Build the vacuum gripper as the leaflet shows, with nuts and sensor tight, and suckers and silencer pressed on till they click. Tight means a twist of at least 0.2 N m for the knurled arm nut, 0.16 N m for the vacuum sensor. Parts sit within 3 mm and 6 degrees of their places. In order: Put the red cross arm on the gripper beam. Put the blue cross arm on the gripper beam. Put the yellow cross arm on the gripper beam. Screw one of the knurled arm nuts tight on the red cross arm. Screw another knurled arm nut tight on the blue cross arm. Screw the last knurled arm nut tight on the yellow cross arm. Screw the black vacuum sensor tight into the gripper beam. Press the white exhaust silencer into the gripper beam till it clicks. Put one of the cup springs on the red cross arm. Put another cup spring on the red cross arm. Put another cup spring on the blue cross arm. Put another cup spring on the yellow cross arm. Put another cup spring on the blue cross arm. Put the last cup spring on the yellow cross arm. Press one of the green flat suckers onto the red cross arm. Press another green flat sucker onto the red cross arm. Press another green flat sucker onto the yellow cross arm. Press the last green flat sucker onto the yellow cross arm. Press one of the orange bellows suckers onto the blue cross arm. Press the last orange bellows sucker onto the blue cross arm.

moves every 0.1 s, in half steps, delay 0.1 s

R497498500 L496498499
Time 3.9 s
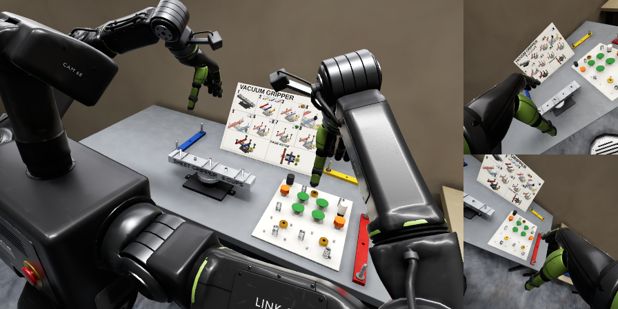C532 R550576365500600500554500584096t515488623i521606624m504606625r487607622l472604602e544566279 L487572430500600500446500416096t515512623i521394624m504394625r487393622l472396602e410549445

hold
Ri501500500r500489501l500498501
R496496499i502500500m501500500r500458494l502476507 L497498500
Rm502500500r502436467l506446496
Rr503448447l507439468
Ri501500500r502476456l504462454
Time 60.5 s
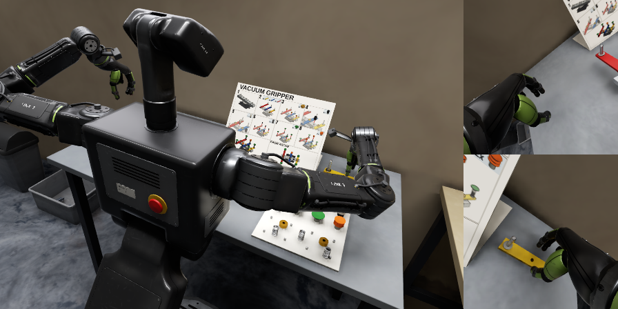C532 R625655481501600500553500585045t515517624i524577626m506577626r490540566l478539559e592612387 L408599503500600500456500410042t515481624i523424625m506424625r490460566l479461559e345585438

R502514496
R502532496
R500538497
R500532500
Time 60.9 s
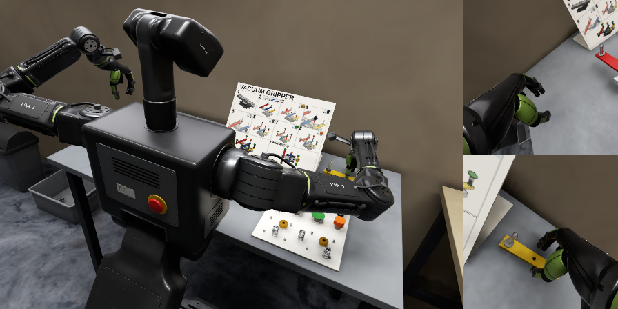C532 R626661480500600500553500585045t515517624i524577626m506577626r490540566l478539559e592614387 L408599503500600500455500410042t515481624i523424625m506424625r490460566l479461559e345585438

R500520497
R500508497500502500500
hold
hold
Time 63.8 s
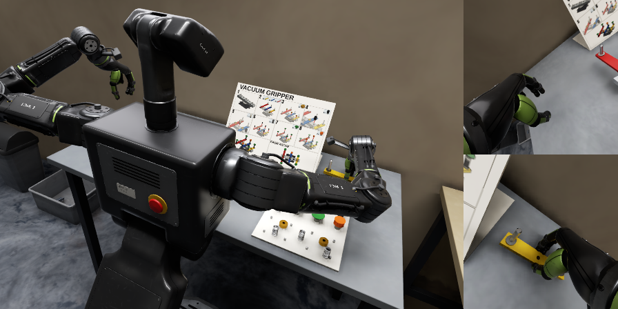C532 R626660480500600500553500584025t515525624i523564625m506564625r490541557l479541552e592613387 L408599503500600500455500410042t515481624i523424625m506424625r490460566l479461559e345585438

R499392498e511454504
R495394497
R488406494500498500500m500491496r500501499
R468432489500488500500
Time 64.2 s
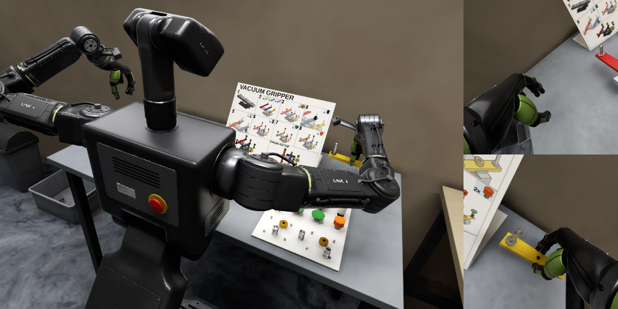C532 R625639480501600500553500585025t515524624i523564625m506564625r490542557l478542551e594605387 L408599503500600500456500410042t515481624i523424625m506424625r490460566l479461559e345585438

R451454483500478500500
R436474477500470500500
R429484475500464500500
R422490473498462501500
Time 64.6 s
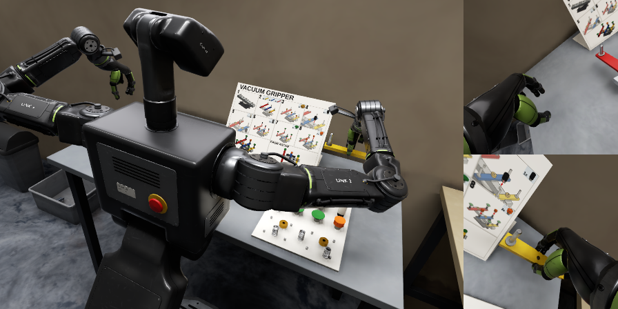C532 R614631477501600500538499593025t515524624i523564625m507564625r490542556l478542551e596604381 L408599503500600500455500410042t515481624i523424625m506424625r490460566l479461559e345585438

R416492472500462503500
R414492472500462503500
R412492470500460500500
R412492470500460500500
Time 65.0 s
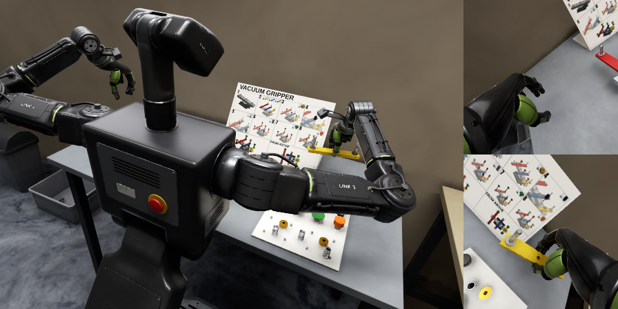C532 R596629471501600500510500600025t515524624i523564625m507564625r490542556l478542551e596605374 L408599503500600500455500410042t515481624i523424625m506424625r490460566l479461559e345585438

R415492471500462503500
R414492472500462503500e501496489
R414492472498462501500e502494493 Le500506503
R414490472500462500500
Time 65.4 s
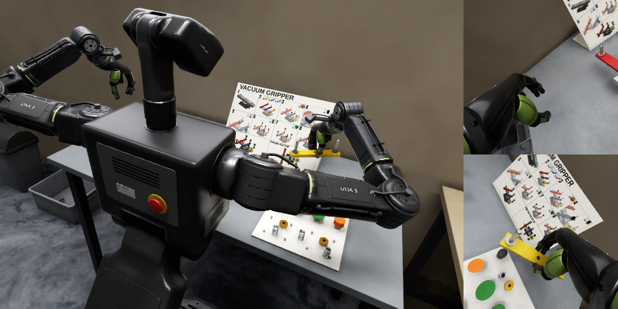C532 R577628465501600500481500598025t515524624i523564625m507564625r490542556l478542551e597604371 L408599503500600500456500410042t515481624i523424625m506424625r490460566l479461559e345585438

R414492472498462501500
R414492472500460503500
R415492473501460502500t503521494i499490497r500501500
R414492472500462500500
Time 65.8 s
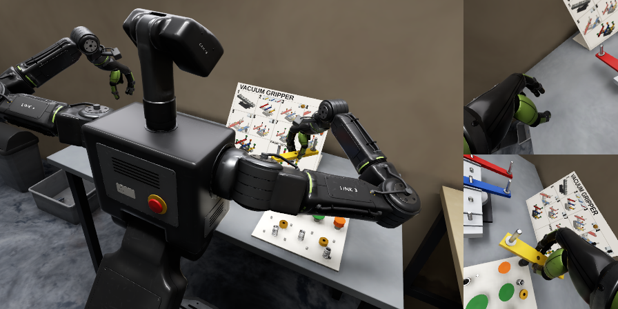C532 R559627459501600501453500588025t515524624i523564625m507564625r490542556l478542551e597605373 L408599503500600500456500410042t515481624i523424625m506424625r490460566l479461559e345585438

R414492472498462501500
R415492471498462501500
R416492472500462500500
R416492472500462500500m499490495
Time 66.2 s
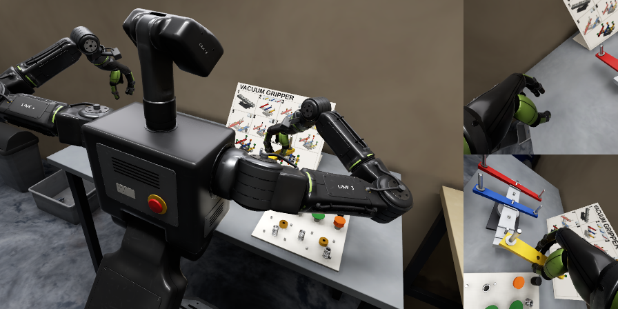C532 R540626453501600500430500572025t515524624i524564625m507564625r490543556l478542551e595607381 L408599503500600500455500410042t515481624i523424625m506424625r490460566l479461559e345585438

R420494474500462503500
R434496478500466503500
R449500482500470500500
R460504486500480500500
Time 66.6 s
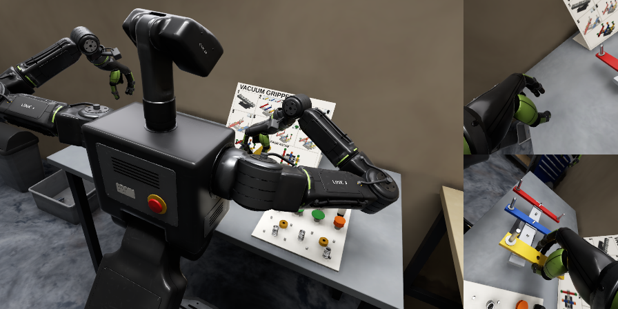C532 R524625448500600501414500550025t515524624i524564625m506564624r490543556l478542551e592609390 L408600503500600500455500410042t515481624i523424625m506424625r490460566l479461559e345585438

R470508488
R483518491
R495526497
R500518497
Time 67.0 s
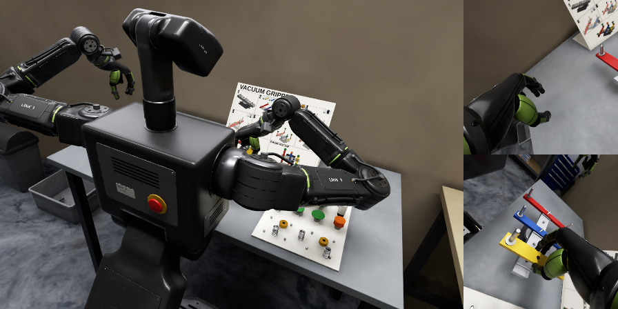C532 R518629447500600500411500545025t515524624i524564625m506564624r490543556l478542551e591611391 L408600503500600500455500410042t515481624i523424625m506424625r490460566l479461559e345585438

hold
hold
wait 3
R504498499
hold
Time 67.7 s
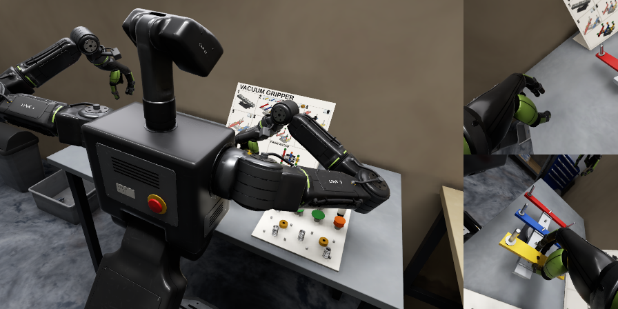C532 R519630447500600501411500545025t515524624i524564625m506564624r490543556l478542551e591612391 L408600503500600500456500410042t515481624i523424625m506424625r490460566l479461559e345585438

hold
hold
R499500498
R499504498500498500500
R499508498
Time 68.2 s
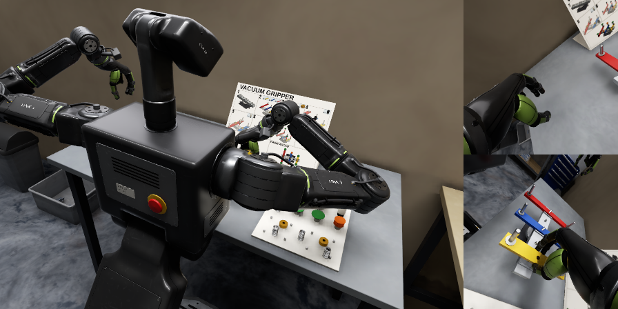C532 R519631447500600500411500545025t515524624i524564625m506564624r490543556l478542551e591612391 L408600503500600500456500410042t515481624i523424625m506424625r490460566l479461559e345585438

R500508500
R500508500
R499508498
R500508497
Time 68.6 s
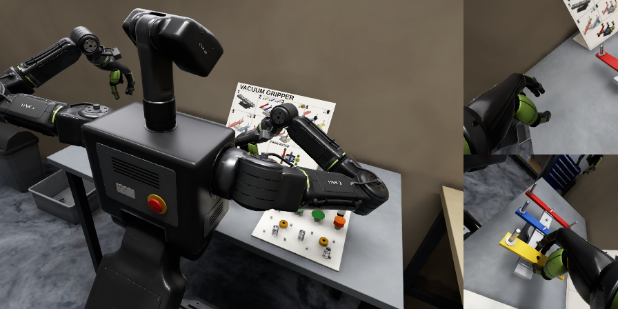C532 R518633447500600500410500544025t515524624i524564625m506564624r490543556l478542551e591613391 L408600503500600500456500410042t515481624i523424625m506424625r490460566l479461559e345585438

R500508497
R502508499
R502508499
R502508499
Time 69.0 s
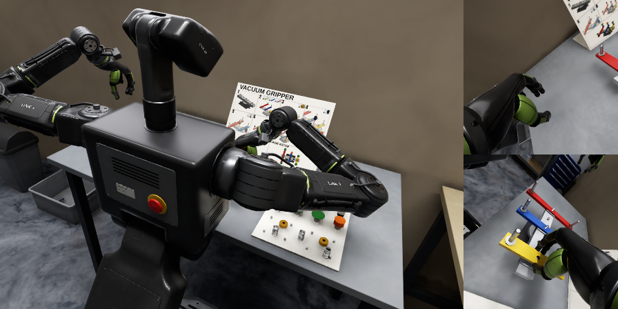C532 R518636447500600500410500544025t515524624i524564625m506564624r490543556l478542551e591615390 L408600503500600500455500410042t515481624i523424625m506424625r490460566l479461559e345585438

R503508498
R503508498
R500510497
R500510497t501521494i498491497m499491496
